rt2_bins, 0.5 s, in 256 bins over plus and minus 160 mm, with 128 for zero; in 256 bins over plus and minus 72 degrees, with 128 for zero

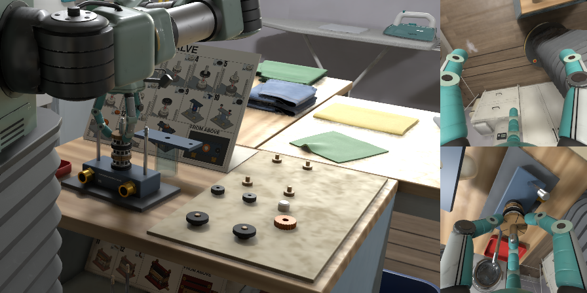R 516 -138 993, 0 0 -100, -92 38 0, 38, tips 0 -26 147, 24 14 146, -23 13 147. L 360 276 1176, 0 0 -100, 0 -100 0, 142, tips 0 82 147, 71 -41 147, -71 -41 147. Base. Camera -762 -519 1429, 94 12 -33, 15 -99 7

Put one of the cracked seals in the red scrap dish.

0 128 128 132 128 128 128 214 128 129 127 126 127 127 130 127 127 128 128 128 128 128 128 0 128 128 128 128 128 128 128 128 128 128 128 128
